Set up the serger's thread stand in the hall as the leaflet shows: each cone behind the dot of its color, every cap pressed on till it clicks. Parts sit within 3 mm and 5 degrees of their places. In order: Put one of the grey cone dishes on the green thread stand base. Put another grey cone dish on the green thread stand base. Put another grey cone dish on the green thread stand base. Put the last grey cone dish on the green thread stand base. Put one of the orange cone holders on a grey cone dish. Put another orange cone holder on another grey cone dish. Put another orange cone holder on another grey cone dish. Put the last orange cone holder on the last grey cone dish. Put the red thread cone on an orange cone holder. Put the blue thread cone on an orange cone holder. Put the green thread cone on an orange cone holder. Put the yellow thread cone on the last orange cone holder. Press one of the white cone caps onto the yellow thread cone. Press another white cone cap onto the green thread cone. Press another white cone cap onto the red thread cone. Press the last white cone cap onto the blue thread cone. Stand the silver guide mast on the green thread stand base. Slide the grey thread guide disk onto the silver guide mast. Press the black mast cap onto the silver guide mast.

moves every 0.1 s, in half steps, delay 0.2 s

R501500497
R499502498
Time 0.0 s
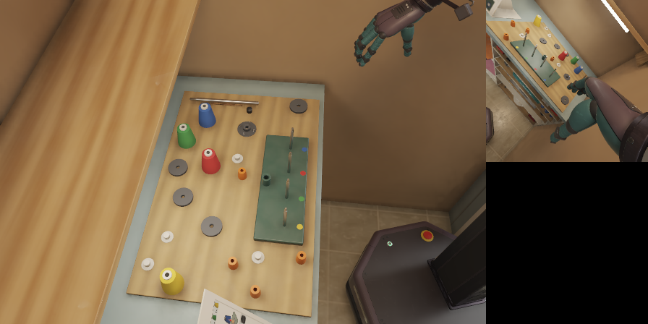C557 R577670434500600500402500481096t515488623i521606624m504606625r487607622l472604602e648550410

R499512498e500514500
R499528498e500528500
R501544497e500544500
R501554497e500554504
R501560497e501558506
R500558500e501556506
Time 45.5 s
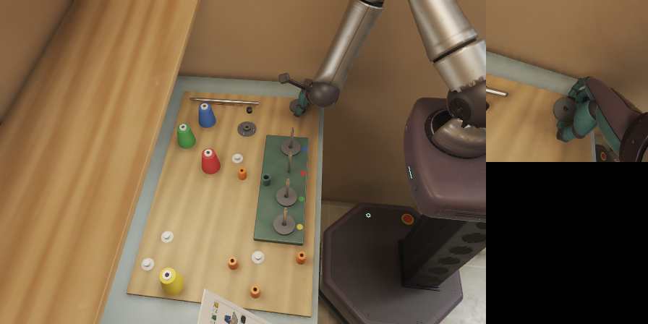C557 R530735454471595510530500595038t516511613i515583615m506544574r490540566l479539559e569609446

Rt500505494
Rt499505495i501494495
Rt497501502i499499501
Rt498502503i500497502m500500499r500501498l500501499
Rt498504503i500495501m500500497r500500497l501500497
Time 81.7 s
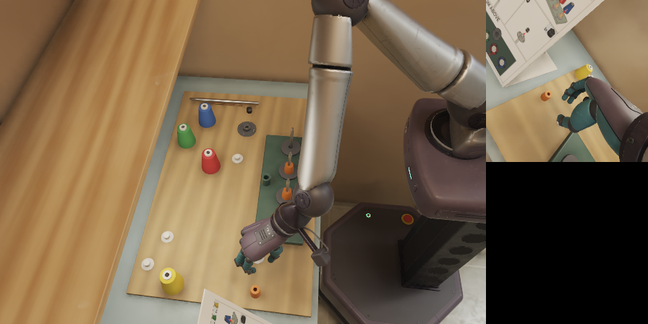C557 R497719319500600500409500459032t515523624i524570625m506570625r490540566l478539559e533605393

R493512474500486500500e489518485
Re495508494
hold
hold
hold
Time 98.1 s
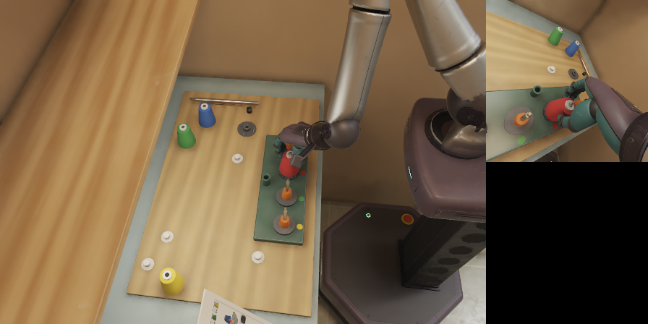C557 R520716392500600500432500574034t516523624i524572625m506572625r490542556l478542551e555589417

R501496501t501513497i499494499m500494498
R501492501t500504500i500498500m500498500
R501472501t500499500i500501500m500501500
R500450500t500497500i500503500m500503500e550454489
R496436504t500496500i500505500m500505500e564444484
R490438512500502500500t500495500i500503500r500500501l500500501
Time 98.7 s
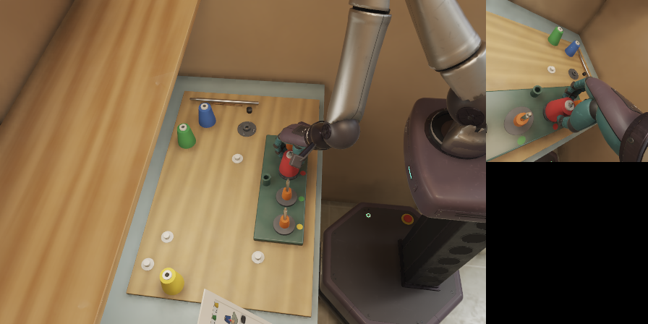C557 R519712392499600500432500574038t515521624i524574625m506573625r490542556l478542551e559585415

R468454530500506500500r500500503l500499504
R447470546499510499500r501497505l500499503
R427484562500512500500r500498506l501498505
R416490572500514500500r500500504l501500503
R409494575500514500500r500500504l500500503e482528533
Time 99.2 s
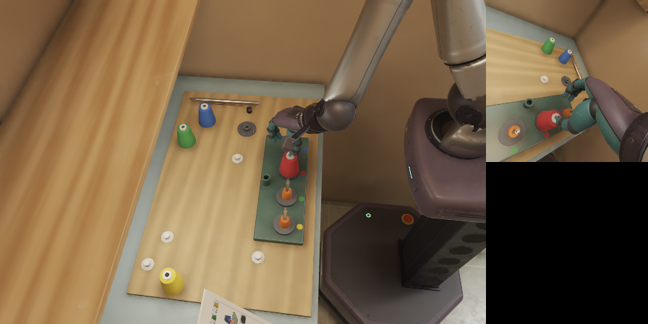C557 R511703399500600500436500577046t515516624i524577625m507577625r490540561l478540555e568579414

R409496578500516500500r500500502l500500502e476534536
R409502578500516500500r500500502
R410508577500516503500r500500502
R409516575501516501500l501500501
R411522574501516501500
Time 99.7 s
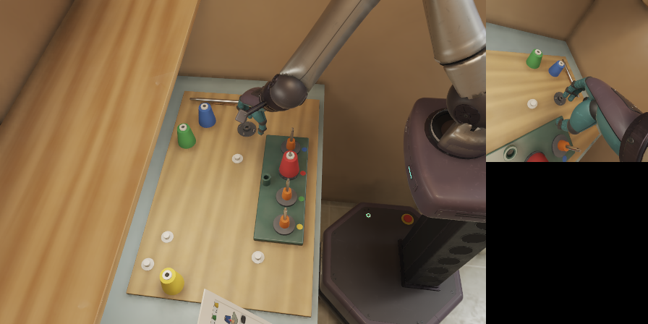C557 R490703417501600499446501584046t515516624i524577625m507577625r490540565l478540558e562587421

R412528576501516501500l500499501
R413530574501514501500l500499501
R416532572501514501500
R422530566501514501500
R437526553500510503500
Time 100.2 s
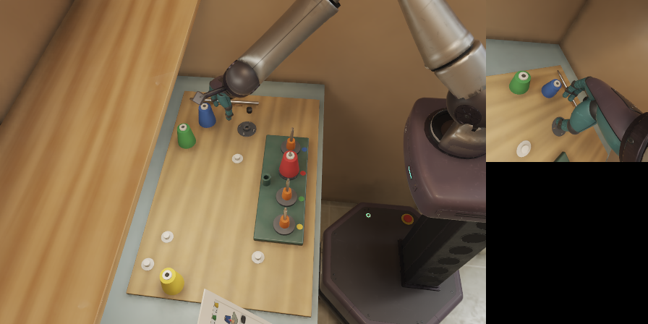C557 R471708432501600500455500589046t515516624i524577625m507577625r490540566l478539560e551602426

R456518538500508503500
R478508520
R491502508
R500500500500500500500
hold
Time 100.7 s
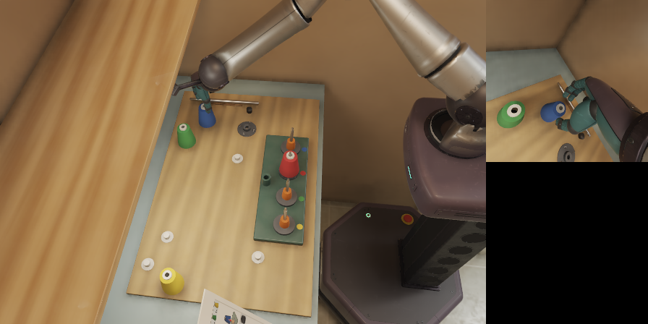C557 R460713442500600500462500592046t515516624i524577625m507577625r490540566l479539560e546611428

R501498499
hold
R501500499
R501510499
R501522499
R501532499503500500500
R501534499
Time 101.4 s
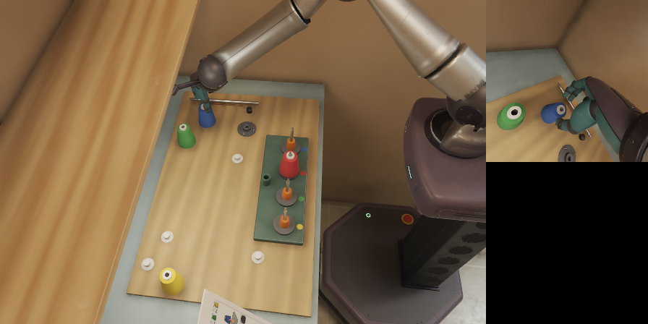C557 R460714442500600499462500592046t515516624i524577625m507577625r490540566l479539560e545612428

R501532499
R503526500
R503516500
hold
hold
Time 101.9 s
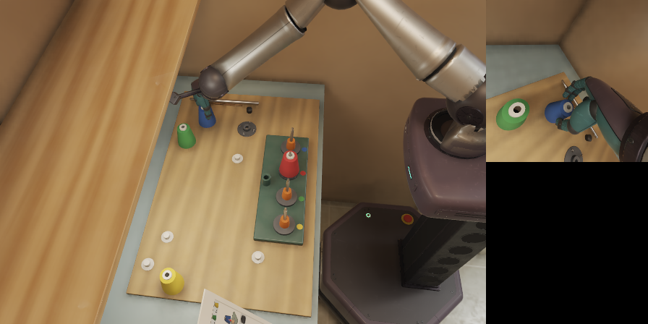C557 R460722442500600501462499592046t515516624i524577625m507577625r490540566l479539560e542616427

Rt500506500i499494500m500494500
Rt500502500i499499500m500499500
Rt500508499i499497500m500497499r500500499l500500499
Rt500514497i500494499m500494498r500500497l501500497
Rt501517496i500491498m499491498
